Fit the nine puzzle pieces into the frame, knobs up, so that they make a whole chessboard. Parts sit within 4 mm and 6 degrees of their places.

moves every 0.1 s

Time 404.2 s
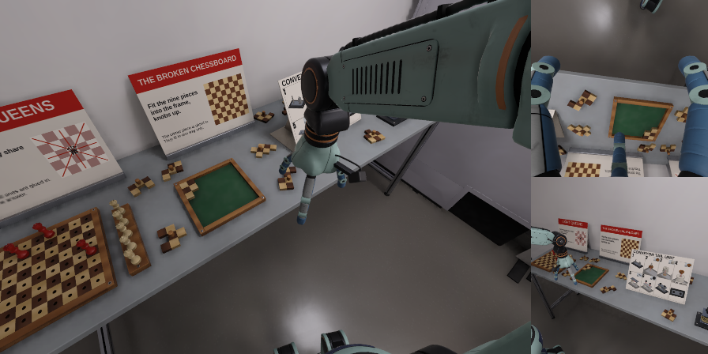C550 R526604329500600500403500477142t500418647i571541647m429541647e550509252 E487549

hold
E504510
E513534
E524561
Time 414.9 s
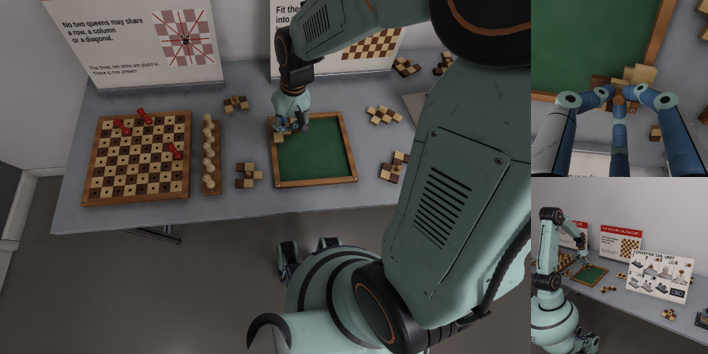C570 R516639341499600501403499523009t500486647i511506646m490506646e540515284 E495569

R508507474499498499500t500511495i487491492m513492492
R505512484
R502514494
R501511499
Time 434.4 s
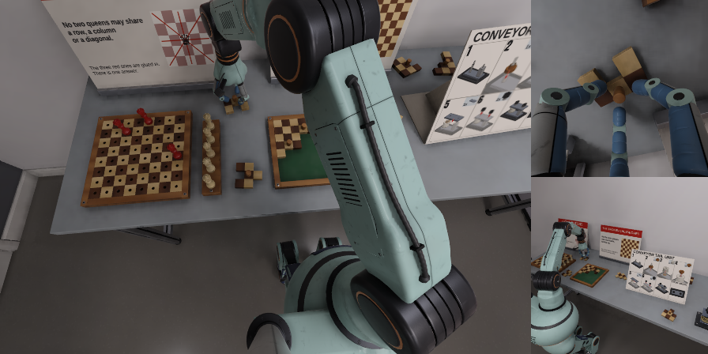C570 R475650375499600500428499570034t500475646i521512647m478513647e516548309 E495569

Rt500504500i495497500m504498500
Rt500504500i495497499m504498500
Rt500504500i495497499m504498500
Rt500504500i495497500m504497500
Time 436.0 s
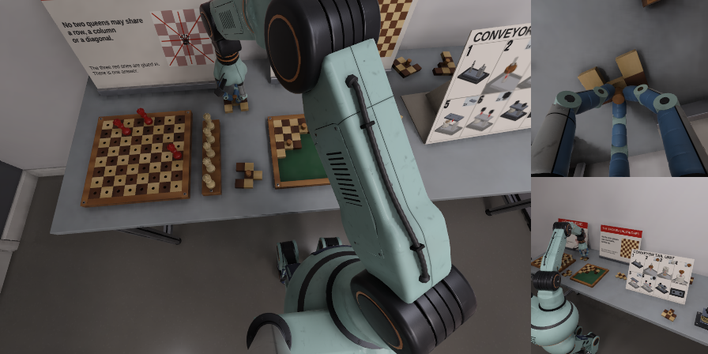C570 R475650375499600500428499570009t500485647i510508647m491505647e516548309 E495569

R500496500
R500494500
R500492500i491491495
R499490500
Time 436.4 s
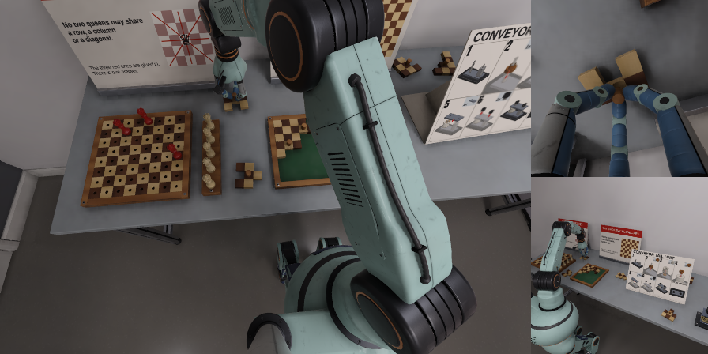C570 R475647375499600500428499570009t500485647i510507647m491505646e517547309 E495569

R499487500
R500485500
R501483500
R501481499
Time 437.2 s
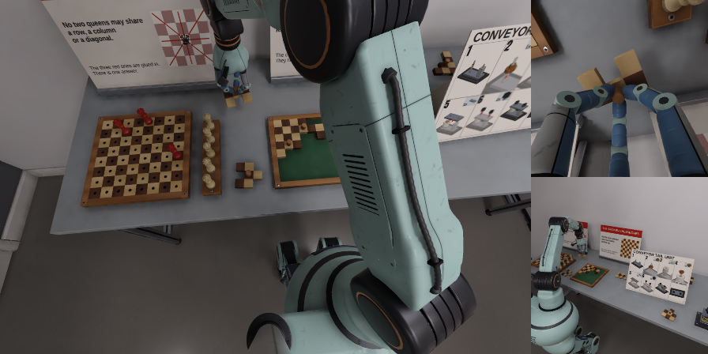C570 R478635370499600500419499558009t500485647i510507647m491505646e520537303 E495569

R514499476499482500500
R515500476500481500500
R515500476500482500500t500510495i491490493
R514500476500482499500
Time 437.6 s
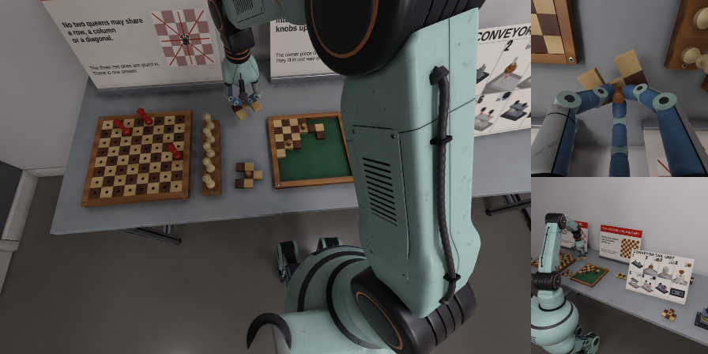C570 R485635359499600500406499534009t500485647i510507647m491505646e525529297 E495569

R514499477499482499500t500511495i490489493m509495495
R514499476499482500500t500510496i492490495m507496496
R514500476500482500500t500510495i491490494m508496495
R515500476500481500500i492490494m507496496
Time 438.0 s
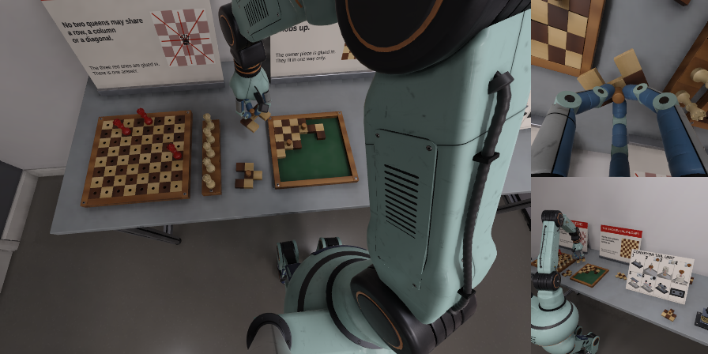C570 R490635350499600500401499510009t500485647i511506647m491505646e529522290 E495569

R514500477499482500500
R514500477499482499500
R514500476500482499500
R514499476500482500500
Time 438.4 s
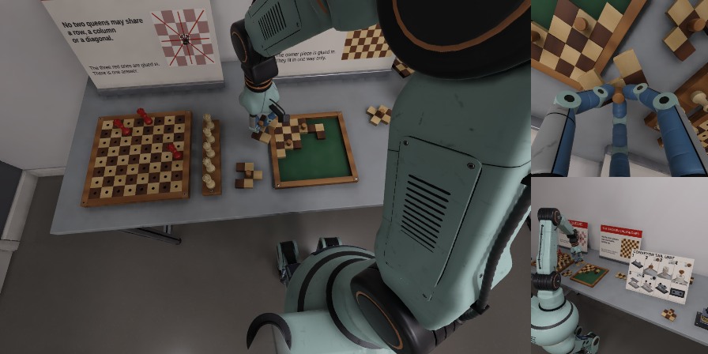C570 R497635339499600500402499479009t500485647i511506647m491505646e533517284 E495569

R513499477500482500500
R513500477499482500500
R513501477499482500500
R514501476500482500500i491490494m505496497
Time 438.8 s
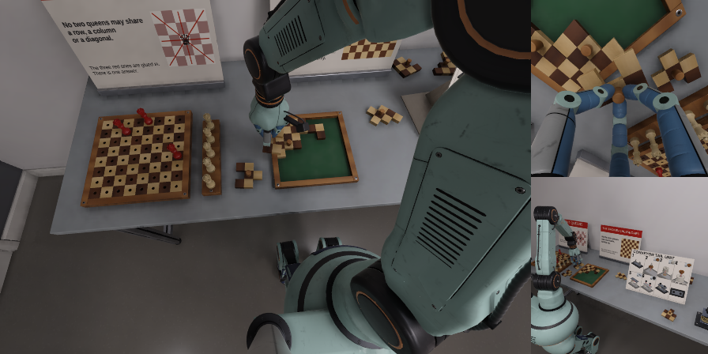C570 R503635329499600499412499453009t500485647i511506647m491505646e537512278 E495569

R514500476500484500500
R514500477500487499500
R514500478499492499500
R513500479
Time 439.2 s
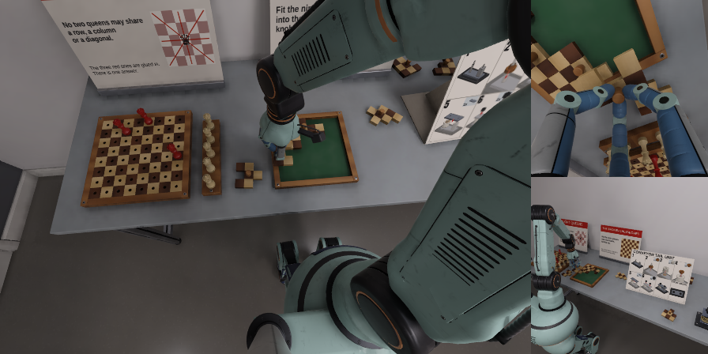C570 R509635320500600499420499440009t500485647i511506647m491505646e542509271 E495569

R510504482
R508508485
R505512490
R502514495
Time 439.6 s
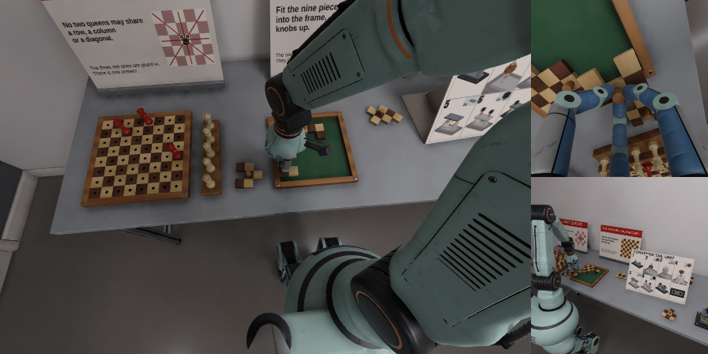C570 R513638313500600499420499440009t500485647i511506647m491505646e543508269 E495569

R500514499
R500511500
R500509500
R500507500
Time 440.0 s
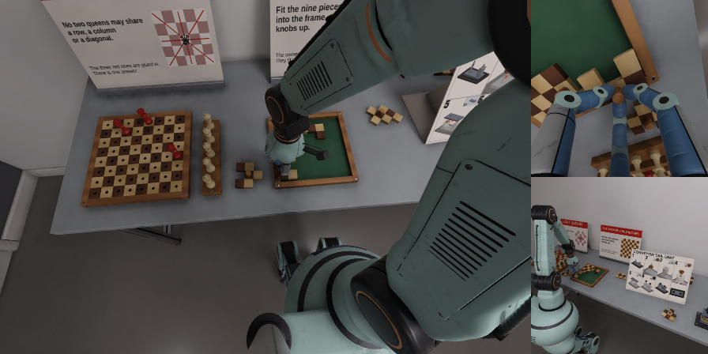C570 R513644313500600499420499440009t500485647i511506647m491505646e541509273 E495569

R500505500
R500503500
Rt501511495m504496498
hold
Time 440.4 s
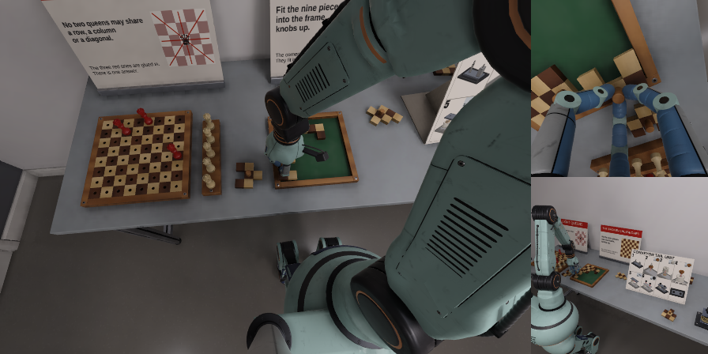C570 R513645313500600499420499440009t500485647i511506647m491505646e540510274 E495569

hold
R501500500500499499500
R501500500499498498500
R501500500498498497500
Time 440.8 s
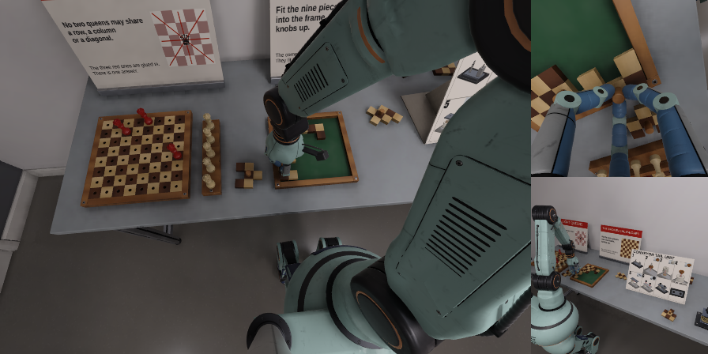C570 R513645313501600498421500439010t500485647i511506647m491505646e540510274 E495569

R501500500498498497500
hold
hold
R500500500500499500500
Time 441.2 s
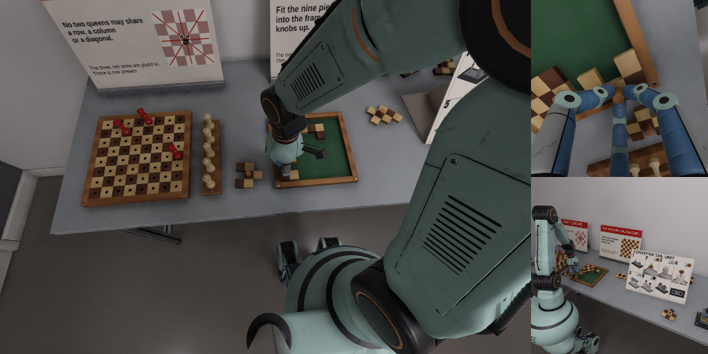C570 R513645313504600496422501437010t500485647i511506647m491505646e539511275 E495569

hold
R500501500500499501500
R501501500
R501502500
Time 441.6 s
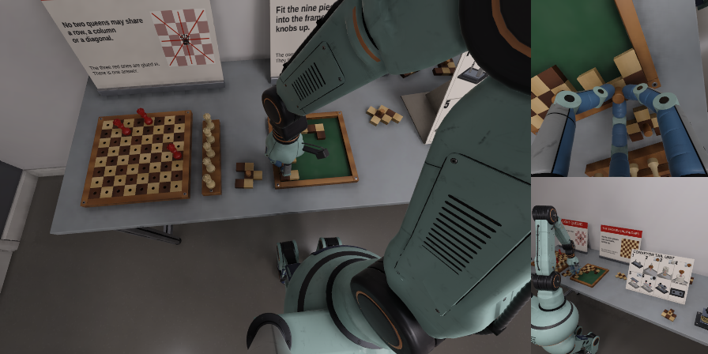C570 R513645313503600496423500436010t500485647i511506647m491505646e539511275 E495569

R500503499
R500503499
R500502500
hold
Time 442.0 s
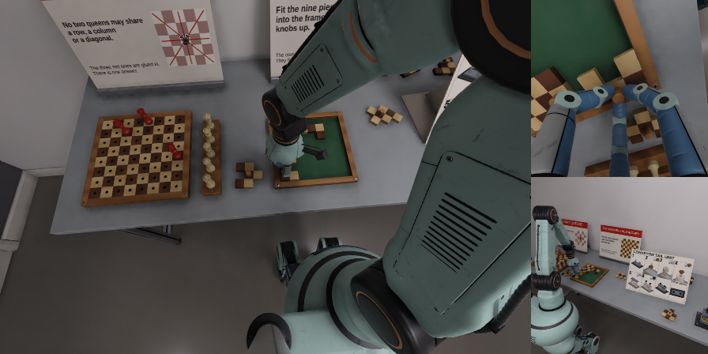C570 R513647313503600496423500436010t500485647i511506647m491505646e539511276 E495569

hold
hold
R500502500
R499505500500501500500
R499506500
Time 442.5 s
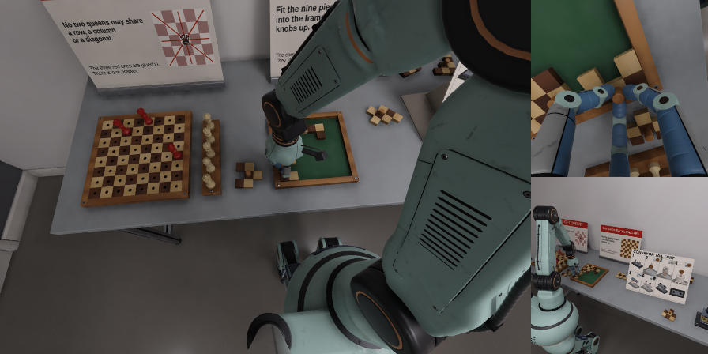C570 R513648313503600496423500437010t500485647i511506647m491505646e538512277 E495569

R500505501
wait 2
Rt501512494i489489492m505495496
Rt501512494
Rt501510495i491490494m504495497
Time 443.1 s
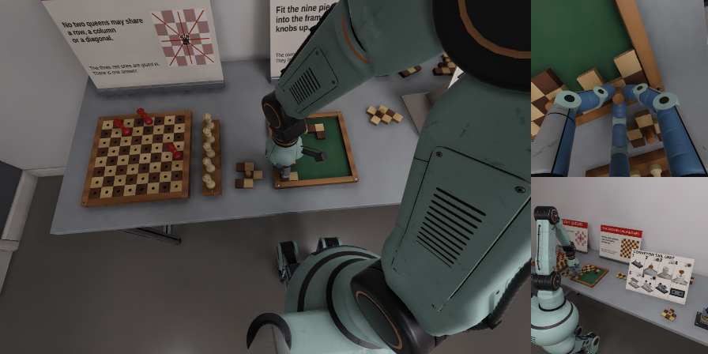C570 R513649313503600496423500437009t500485647i510506647m491505646e538512278 E495569

R500500499t501510496
Rt501510496
Rm504496498
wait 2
Rt500506497i495495497m502498498
Rt500499500i499500500m500500499
Rt500498500i502501500m498501500
Rt500496500i504502500m496502500
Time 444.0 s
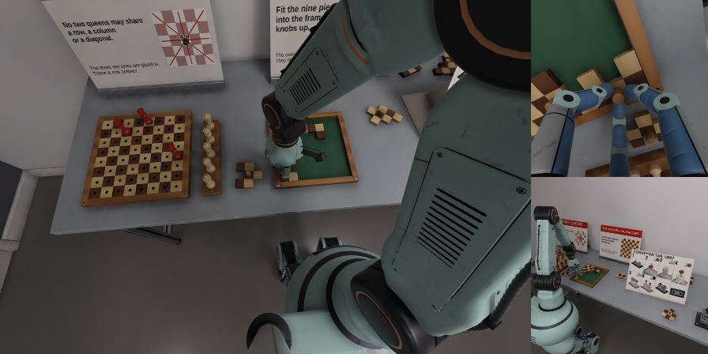C570 R513649313503600496423500437013t500483647i511508647m489506646e538512278 E495569

Rt500490499i511505499m490506500
Rt500488499i512506499m488507500
Rt500493500i509505500
Rt500498500
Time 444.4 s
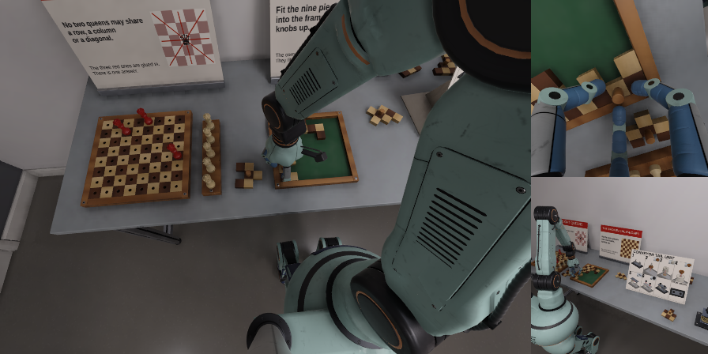C570 R513649313503600496423500437036t500472647i522513647m478512646e538512278 E495569

hold
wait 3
R500499500
R500497500
R500494500
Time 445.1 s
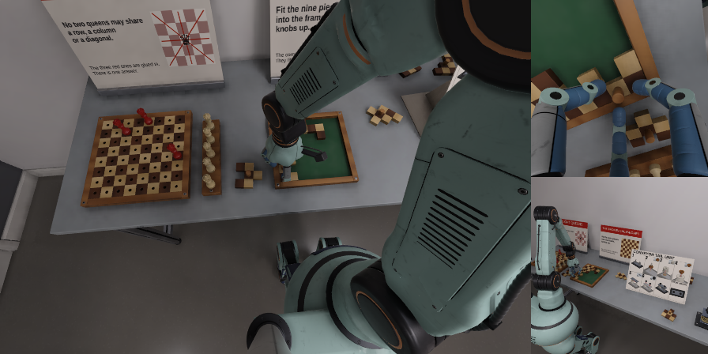C570 R513648313503600496423500437038t500473647i523513647m477513646e538512277 E495569

R500490499
R500486500
R498484500500501500500
R494483500501507500500
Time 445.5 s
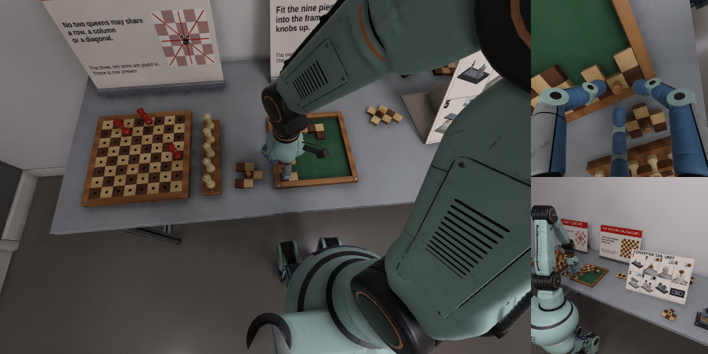C570 R513643313503600497422500437038t500473647i523513647m477513646e540510273 E495569

R489483498501514500500
R483488497501517500500
R479494496501517500500
R477499496501517501500
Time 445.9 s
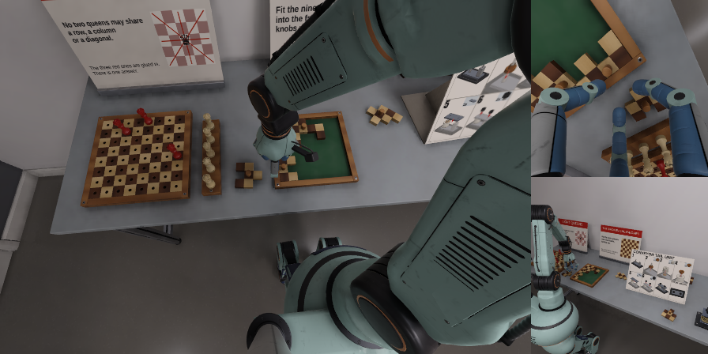C570 R506638312503600498410501457038t500473647i523513647m477513646e540508270 E495569

R477500496501517501500
R478500496501517501500
R477500496501517501500
R477502496501517501500
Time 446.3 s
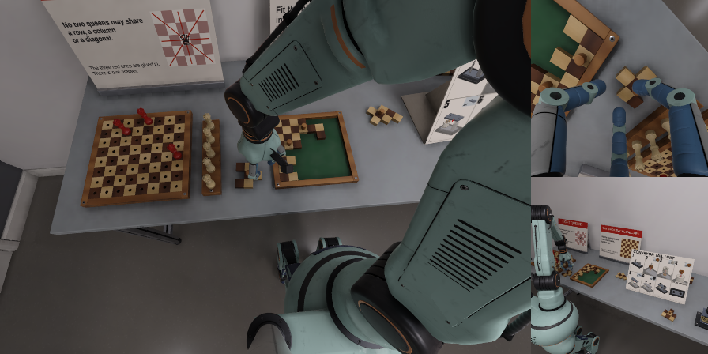C570 R496637310501600499402501481038t500473647i523513647m477513646e536509270 E495569

R478506496500517501500
R484513498500514501500
R490518499501511501500
R495519499
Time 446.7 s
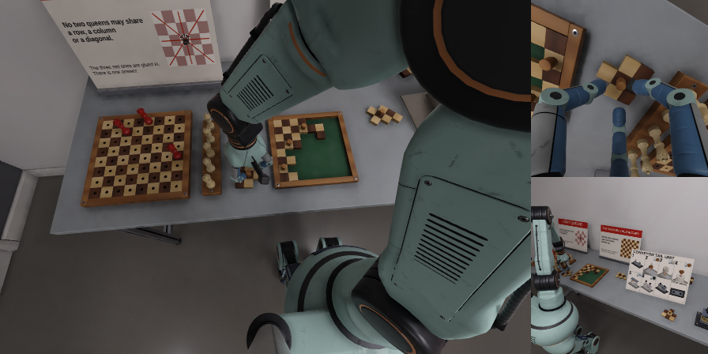C570 R489643308501600500400501503038t500473647i523513647m477513646e531512274 E495569

R499517499500502500500
R500515500
R500512500
R500507500
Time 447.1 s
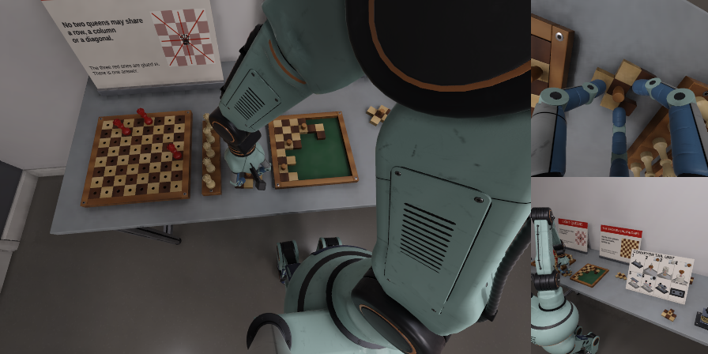C570 R489649308501600500400501504038t500473647i523513647m477513646e527515277 E495569

R500504500
hold
hold
hold
Rt500505500i495497500m504498500
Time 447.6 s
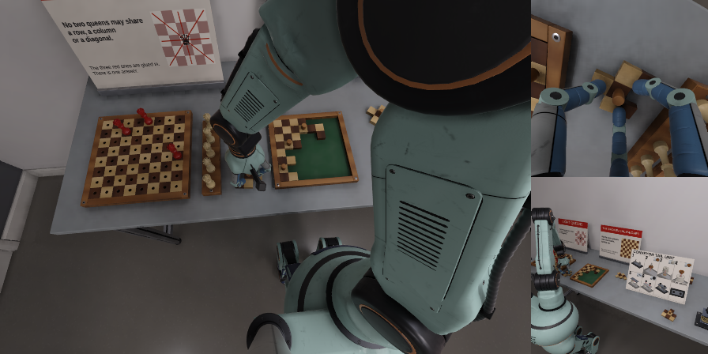C570 R489650308501600500400501504037t500473647i523513647m477513646e526515278 E495569

hold
Rt500505500
Rt500505500i495497499m504498500
Rt500505500i495497500m504498500
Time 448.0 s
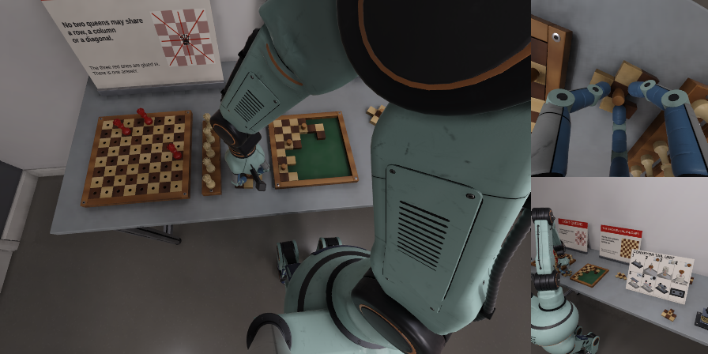C570 R489650308501600500400501504027t500479647i518510647m481511646e526515278 E495569

Rt500505500
Rt500505500i496497500m504498500
Rt500505500i495497500m504498500
Rt500505500i495497500m504498500
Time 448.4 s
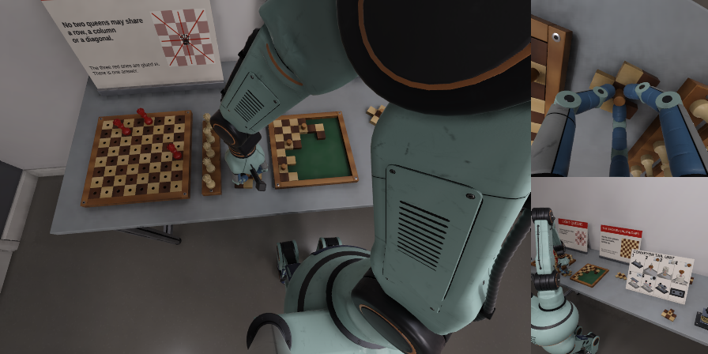C570 R489650308501600500400501504014t500486647i512507647m485508646e526515278 E495569

Rt500505500i495497500m504498500
Rt500501500i498499499m501500500
Rt500504497i494496496m505497497
Rt500508495i489494493m510494494
Rt500511494i485492491m514492492
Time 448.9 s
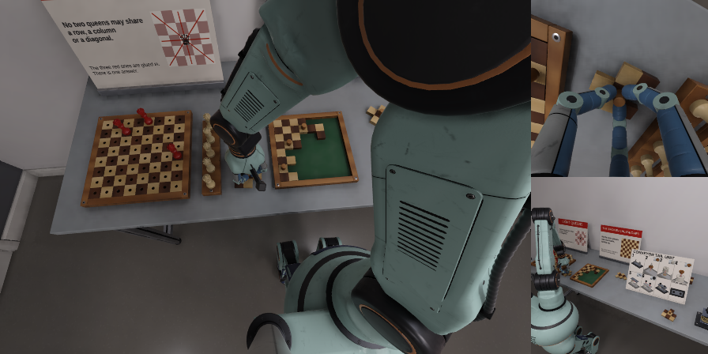C570 R489650308501600500400501504011t500488646i511506647m487508646e526515278 E495569

Ri486493492
Rt500507497i491495495m509495495
Rt500506497
hold
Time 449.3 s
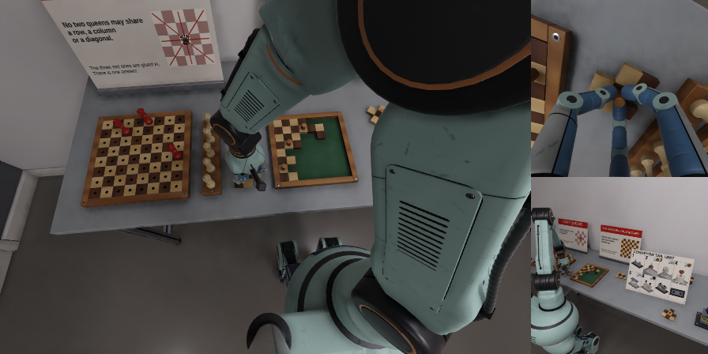C570 R489650308501600500400501504010t500488646i510505646m487508646e526515278 E495569

hold
R501497500
R501494500
R501489500
R500484500
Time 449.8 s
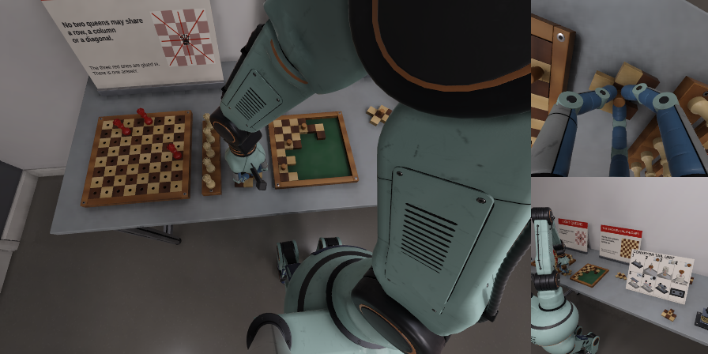C570 R489648308501600500400501504010t500488646i510505646m487508646e528514277 E495569

R500478500500499500500
R502474500
R510476503500499500500
R520481506500498500500
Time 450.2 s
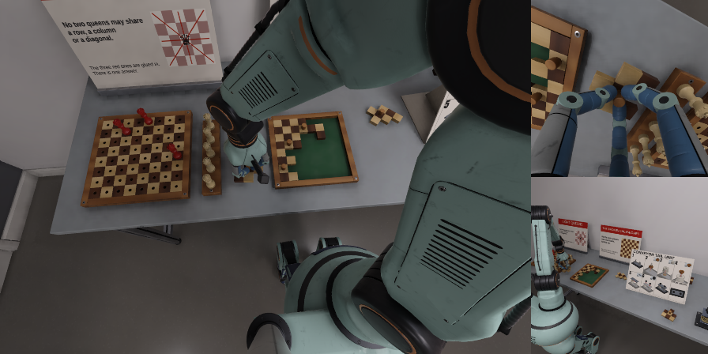C570 R490639308500600500400500503010t500488646i510505646m487508646e534510271 E495569

R528490509500497500500
R533497511i490496495
R534500511500498500500
R534501510500497500500t500508496i489496494m510494494
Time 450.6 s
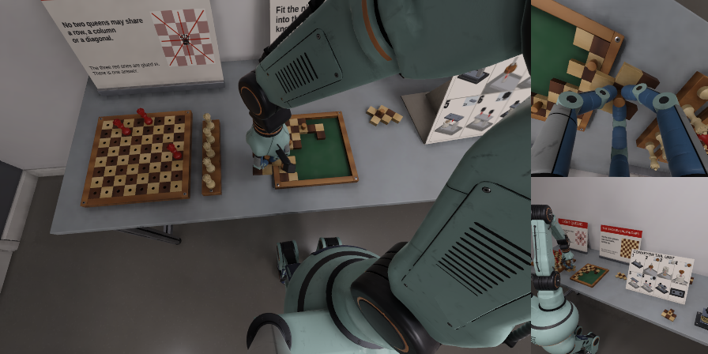C570 R504635313499600500400499499010t500488646i510506646m487508646e541508268 E495569

R534500509500497500500i488495493m512493493
R534499509t500506497i491496495m509494495
R534500510500498499500t500507496i490495494m511494494
R532502510500498499500t500509496i488495494m512493494
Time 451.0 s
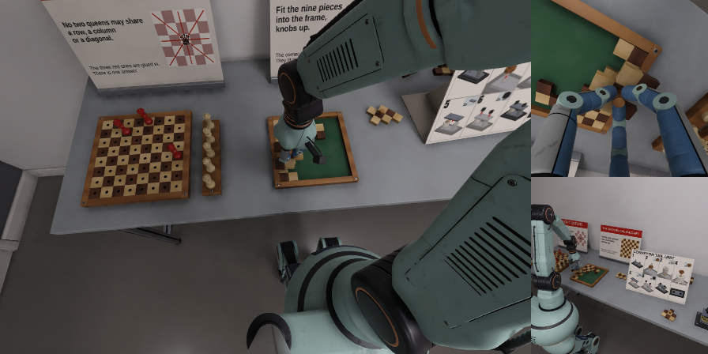C570 R517635317499600500400499496010t500488646i510506646m487507646e546507267 E495569

R525510508i487494493m513492493
R516517505
R508520503t500508496i489495494m512493494
R503518501t500509496i488494493m513493493
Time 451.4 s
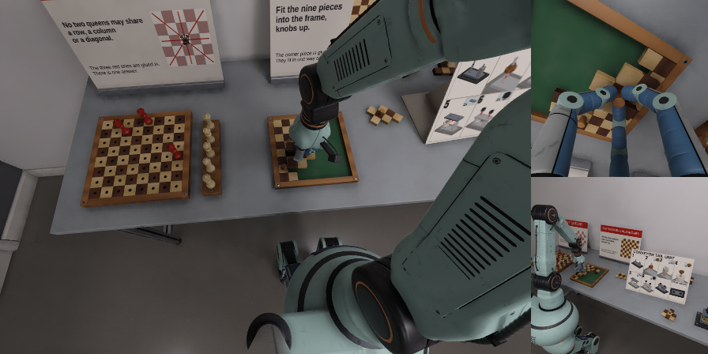C570 R527641320499600500400499495010t500488646i509506646m486507646e546508272 E495569

R501512499501499500500t500506497i491496495m510495495
R500507499
R499504499500500500500
R499501500
